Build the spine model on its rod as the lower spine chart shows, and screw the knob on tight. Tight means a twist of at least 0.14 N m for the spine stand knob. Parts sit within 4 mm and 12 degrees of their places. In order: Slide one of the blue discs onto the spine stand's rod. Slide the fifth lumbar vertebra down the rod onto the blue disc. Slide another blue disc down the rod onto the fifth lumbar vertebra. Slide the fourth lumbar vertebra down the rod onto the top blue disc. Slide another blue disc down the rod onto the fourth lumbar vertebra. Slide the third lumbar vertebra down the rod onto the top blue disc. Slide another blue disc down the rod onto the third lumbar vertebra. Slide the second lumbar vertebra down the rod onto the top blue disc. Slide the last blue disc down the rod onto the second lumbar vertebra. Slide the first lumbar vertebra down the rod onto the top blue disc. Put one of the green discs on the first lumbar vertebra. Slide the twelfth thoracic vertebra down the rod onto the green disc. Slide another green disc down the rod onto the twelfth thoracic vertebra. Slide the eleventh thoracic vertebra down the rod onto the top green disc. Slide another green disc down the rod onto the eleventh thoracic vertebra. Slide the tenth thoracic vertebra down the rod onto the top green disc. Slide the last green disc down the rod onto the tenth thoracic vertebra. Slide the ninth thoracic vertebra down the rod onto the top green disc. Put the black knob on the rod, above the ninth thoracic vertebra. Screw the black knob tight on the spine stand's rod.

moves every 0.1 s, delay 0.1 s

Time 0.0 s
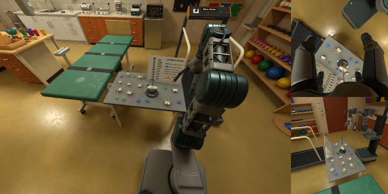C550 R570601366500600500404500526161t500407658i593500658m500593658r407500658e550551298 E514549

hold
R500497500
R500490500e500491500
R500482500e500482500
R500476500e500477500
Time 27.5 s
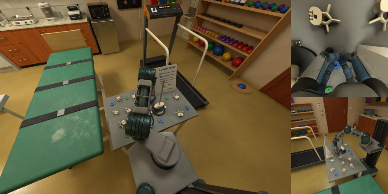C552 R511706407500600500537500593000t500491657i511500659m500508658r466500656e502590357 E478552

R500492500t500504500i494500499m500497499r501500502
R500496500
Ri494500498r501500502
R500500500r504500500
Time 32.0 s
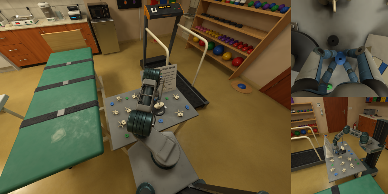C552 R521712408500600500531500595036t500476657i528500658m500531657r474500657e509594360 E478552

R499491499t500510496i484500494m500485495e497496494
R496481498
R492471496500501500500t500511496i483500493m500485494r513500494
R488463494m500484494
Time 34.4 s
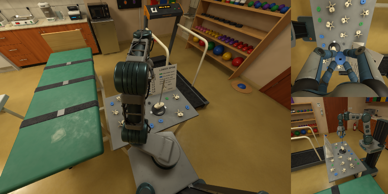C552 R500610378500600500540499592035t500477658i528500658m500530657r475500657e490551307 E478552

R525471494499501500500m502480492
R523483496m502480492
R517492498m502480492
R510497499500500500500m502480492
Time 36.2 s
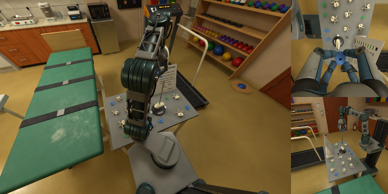C552 R521597376500600500541500591035t500477658i528500658m500530657r475500657e497551311 E478552

R529497503i480501491m503480491r517501492
R523498502i480501491m503480491r517501492
R518498502i480501491m503480491r517501492
R512499501m503480491r517501492
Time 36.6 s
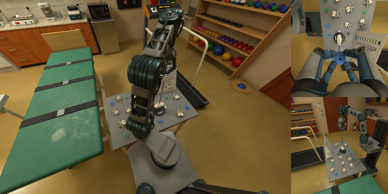C552 R530596377500600500541500591035t500477658i528500658m500530657r475500657e501551315 E478552

R507500500i479501491m503480491r517501492
R503500500i479501491m503480491r517501492
Ri479501491m503480491r517501492
Ri480501491m503480491r517501492
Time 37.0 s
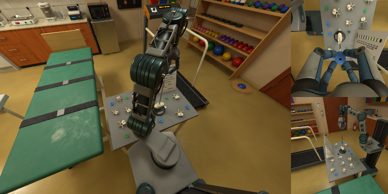C552 R533596377500600500541500591035t500477658i528500658m500530657r475500657e502551316 E478552

Ri480501491m503480491r517501492
Ri480501491m503480491r516501492
Ri480501491m503480491r516501492
Ri480501491m503480491r516501492
Ri480501491m503480491r516501492
Ri480501491m503480491r516501493
R500501500i480501491m503480491r516501493
R499503500t501511495i479501491m503480491r516501493
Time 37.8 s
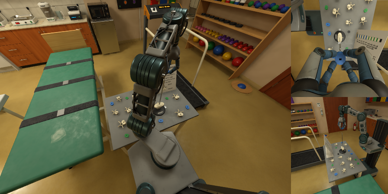C552 R533596377500600500541500591035t500477658i528500658m500530657r475500657e502551316 E478552

R499508500i479501491m503480491r516501493
R499513499i480501491m503480491r516501493
R500517499i480501491m503480491r516501493
R499519500500499500500t501511495i480501491m503480491r516501493
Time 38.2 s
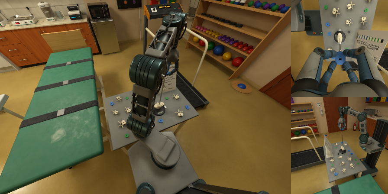C552 R533601377500600500541500591035t500477658i528500658m500530657r475500657e501551314 E478552

R499519500t501511495i480501491m503480491r516501493
R500517500t501511495i480501491m503480491r516501493
R500512500t501511495i480501491m503480491r516501493
R500507500t501511495i480501491m503480491r516501493
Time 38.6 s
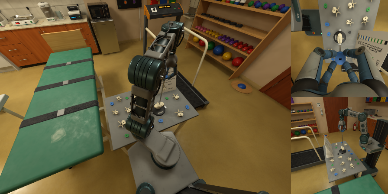C552 R533608377500600500540500592035t500477657i528500658m500530657r475500657e500551314 E478552

R500505500i480501491m503480491r516501493
R500504500i480501491m503480491r516501493
R500504500i480501491m503480491r516501493
R500503500i480501491m503480491r516501493
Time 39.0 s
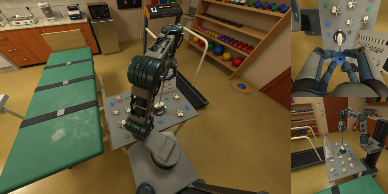C552 R532610377500600500540500592035t500477657i528500658m500530657r475500657e500551313 E478552

R500503499t501511496i480501491m503480491r516501493
R500503499t501511496i480501491m503480491r516501493
R500502500t501511496i480501491m503480491r516501493
R500502501t501511495i479501491m503480491r516501493
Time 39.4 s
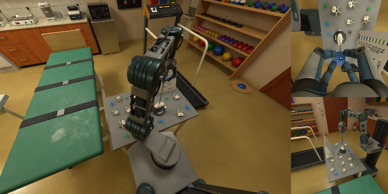C552 R532611377500600500540500592035t500476658i528500658m500530657r475500657e500551313 E478552

Rt501511495i479501491m503480491r516501493
Rt501511495i480501491m504480491r516501493
Rt501511495i480501491m504480491r516501493
Rt501511495i480501491m504480491r516501493
Ri480501491m504480491r516501493
Ri480501491m504480491r516501493
Rt501511496i480501491m504480491r516501493
Rt501511496i480501491m504480491r516501493
R500501500t501511496i480501491m504480491r516501493
